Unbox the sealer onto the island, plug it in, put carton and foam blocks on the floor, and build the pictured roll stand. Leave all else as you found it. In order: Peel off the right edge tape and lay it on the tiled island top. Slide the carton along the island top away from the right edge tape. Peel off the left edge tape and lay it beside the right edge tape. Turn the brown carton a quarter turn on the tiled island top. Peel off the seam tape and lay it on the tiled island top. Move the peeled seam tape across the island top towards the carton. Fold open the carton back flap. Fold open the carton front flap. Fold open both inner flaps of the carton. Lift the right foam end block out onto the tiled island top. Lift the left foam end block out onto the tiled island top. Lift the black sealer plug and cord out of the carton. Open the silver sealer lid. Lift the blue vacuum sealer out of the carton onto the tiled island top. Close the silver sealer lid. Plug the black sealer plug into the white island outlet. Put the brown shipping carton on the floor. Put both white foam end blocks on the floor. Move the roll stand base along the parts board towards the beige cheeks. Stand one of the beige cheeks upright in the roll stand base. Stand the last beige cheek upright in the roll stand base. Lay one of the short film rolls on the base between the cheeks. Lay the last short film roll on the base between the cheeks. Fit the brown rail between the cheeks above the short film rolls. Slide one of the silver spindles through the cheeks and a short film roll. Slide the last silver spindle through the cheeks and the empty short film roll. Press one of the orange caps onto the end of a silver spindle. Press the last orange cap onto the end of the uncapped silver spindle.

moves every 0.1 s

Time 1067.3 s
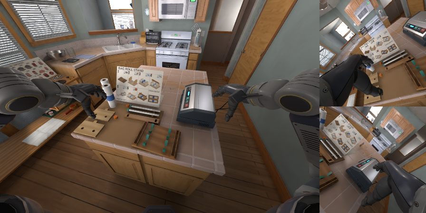C541 R563571334498597525491475596096t515488623i521606624m504607625r488607622l472604602e619581272 L437572335503597525490525404085t515503624i521404626m504403625r487403621l473406607e374558254 E500541

B517532469
B512525476
B508517483
B504509491
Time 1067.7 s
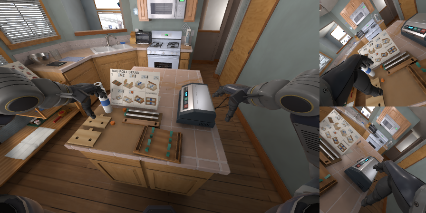C541 R563571333498597525491475597096t515488623i521606624m504607625r488607622l472604602e619581271 L438572335503597524490525404085t515503624i521404626m504403625r487403621l473406607e374558255 E500541

B502505497
B501509498
B501518496
B502529494
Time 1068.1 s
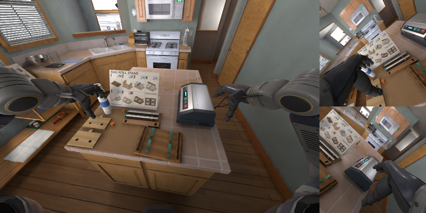C541 R562572334497597525491475596096t515488623i521606624m504607625r488607622l472604602e616581273 L437571335502597525490525404085t515503624i521404626m504403625r487403621l473406607e371558254 E500541

B504538492
B505546490
B505552488
B506557487
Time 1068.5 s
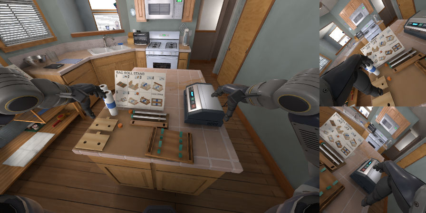C541 R562571334498597525491475596096t515488623i521606624m504607625r488607622l472604602e618581273 L437572335503597525490525404085t515503624i521404626m504403625r487403621l473406607e373558254 E500541

B506560486
B506561486
B506562486
B506561486
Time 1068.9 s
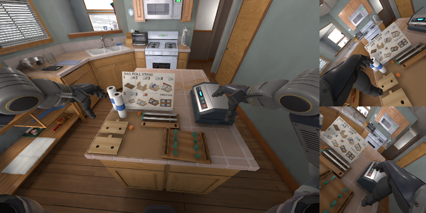C541 R562571334498597525491475596096t515488623i521606624m504607625r488607622l472604602e615581272 L437571335502597525490525404085t515503624i521404626m504403625r487403621l473406607e370558256 E500541

B506558486
B505553488
B505547489
B504539491
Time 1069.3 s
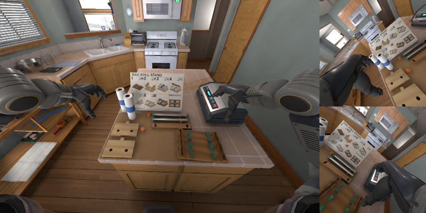C541 R563571334498597525491475596096t515488623i521606624m504607625r488607622l472604602e618581272 L437572335503597525490525404085t515503624i521404626m504403625r487403621l473406607e372558255 E500541

B503531493
B502522495
B501513497
hold
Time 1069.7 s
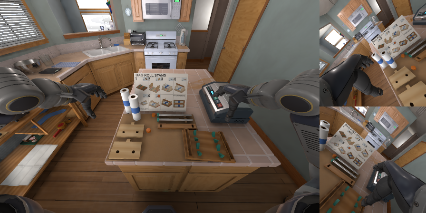C541 R563571334498597525491475596096t515488623i521606624m504607625r488607622l472604602e620582272 L438572335503597525490525404085t515503624i521404626m504403625r487403621l473406607e375558254 E500541

hold
hold
hold
hold
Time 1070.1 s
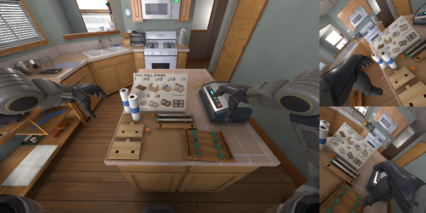C541 R562571334498597525491475596096t515488623i521606624m504607625r488607622l472604602e618581273 L437571335502597525490525404085t515503624i521404626m504403625r487403621l473406607e372558254 E500541

hold
hold
hold
hold
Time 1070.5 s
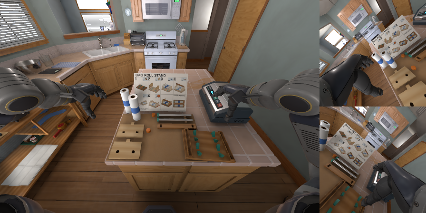C541 R562571334498597525491475596096t515488623i521606624m504607625r488607622l472604602e619581273 L437571335503597525490525404085t515503624i521404626m504403625r487403621l473406607e373558254 E500541

hold
hold
hold
hold
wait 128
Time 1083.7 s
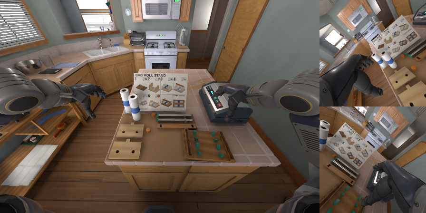C541 R562571334498597525491475596096t515488623i521606624m504607625r488607622l472604602e619581273 L437571335503597525490525404085t515503624i521404626m504403625r487403621l473406607e373558254 E500541

R507511499500498500500t500506502i500498501m500497500r500497500l500498501 L511506499500505500500t500497500i500502500m500502500r500504500l500504502
R514524499500495500500t500517502i500489501m500489500r500489500l500492504 L523514499500510500500t500489500i500510500m500511500r500512500l500506502
R522535498501491501500t500516501i500489501m500488500r500489500l500492504 L535520500500514500500t500488500i500511500m500512500r500513500
R527543498501487501500t500511500i500488500m500488500r500490499 L542524500500517500500t500488500i500510500m500512500r500507500l500505500
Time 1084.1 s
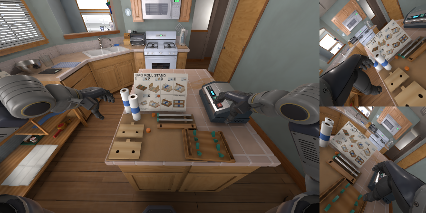C541 R566579334496597524486475596084t515499625i521597626m504599625r488599622l472599605e617595263 L444576335505597524480525405071t515496624i521410626m504410625r487411621l473411609e374562260 E500541

R529546499501483501500t500509500i500489500m500488500r500489500l500494503e479550455 L545526500500519501500t500494500i499502500m500501500r500503500e507512526
R528546499501479501500t500505500i500489500m500488500r500489500l500487503e477539462 L545526500500520500500t501476497i499512499m500506499r500504500l499504500e509511527
R526543498501476501500t500505500i500496500m500495500r500489500l501489502e480528474 L545527500500520500500t500498500i500502500m500502500e512515529
R524540499501475500500t500503500i500496500m500495500r500495500 L545527501500519500500t501479496i500513499m500510499e514517531
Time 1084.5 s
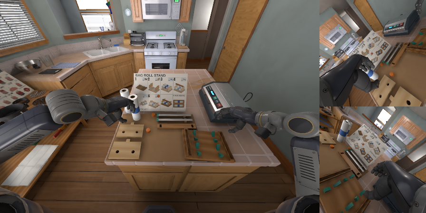C541 R580602334486596523456473586058t515510625i521583626m504584625r488584622l472585609e607613247 L467589336512597521449524417041t516477624i521422625m504419625r487419621l472417609e378568272 E500541

R522537500501475500500t500503500r500497500l500498500 L545527501500519500500t499510501i500498500m500500501e517516531
R521534500502474501500t500504500i500497500m500498500 L545527500500519500500m500498500e519516530
R520531499502474501500t501520497i500489499m500494499 L545526500500519500500e521515530
R519529499502475500500t500504500i500497500m500498500 L545526500500519500500m500499500e523516529
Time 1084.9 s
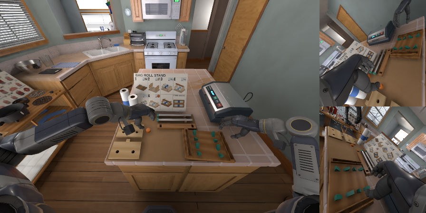C541 R589617333476595517427470562045t515519624i521578625m504580625r488581622l472583609e606614247 L488602336517597516427523436050t515485624i521421625m504420625r487419621l472417609e387574286 E500541

R517528500501475500500t500495500i500503500m500501500 L545526500500520499500e527514528
R516527500501475501500 L544527500500520499500e530513527
R516526500501475501500i500503500 L544527501500519500500e533513527
R515525500501476500500 L544527501500519500500e535514525
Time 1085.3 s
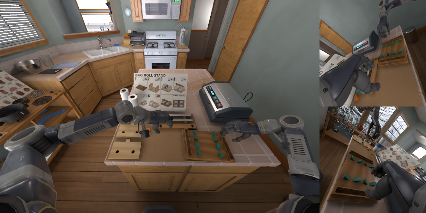C541 R596630333469595508410468529051t515514624i521580625m504580625r488581622l472583609e610608257 L508614336520597509411522461052t515487625i521420625m504420625r487419621l472417609e400580299 E500541

R512520500501479500500 L544526501500519500500e539515523
R508514499501484500500 L544526500500519500500e543516521
R504507499501492500500 L544526500500519499500e545517517
L542525500500518499500e548516514
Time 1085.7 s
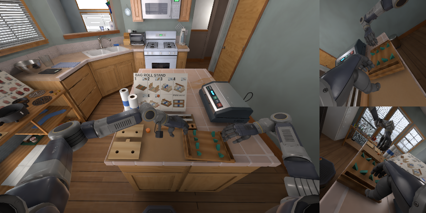C541 R600637333467594502406467506051t515514624i521580626m504580625r488581622l472583609e611602266 L529626336522598502403522489052t515487625i521420625m504420625r487419621l472417609e419587308 E500541

R499499498 L535520500500515500500
L526515500500512500500
L513507499501506499500
hold
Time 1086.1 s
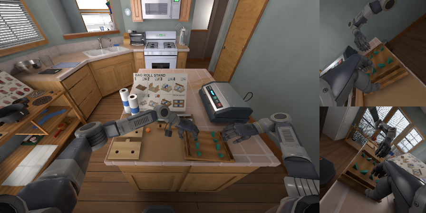C541 R600637333467594502406467506051t515514624i521580626m504580625r488581622l472583609e611602266 L541634337522598497403522506052t515487625i521420625m504420625r487419621l472417609e433591311 E500541

hold
L498499499500500500500
hold
hold
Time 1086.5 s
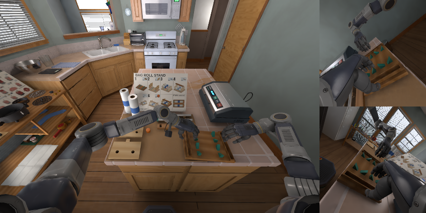C541 R600637333467594502406467507051t515514624i521580626m504580625r488581622l472583609e611602266 L541633337522597498403522506052t515487625i521420625m504420625r487419621l472417609e434591311 E500541

hold
hold
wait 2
L498499499
R499499499
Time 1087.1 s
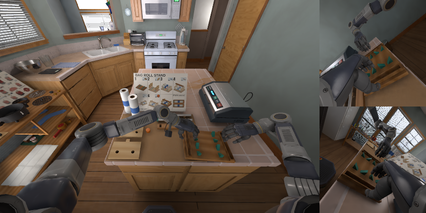C541 R600637333467594502406467507051t515514624i521580626m504580625r488581622l472583609e611602266 L541633337522598498403522506052t515487625i521420625m504420625r487419621l472417609e433591311 E500541

L498499499
hold
hold
hold
R499504499 L499505499
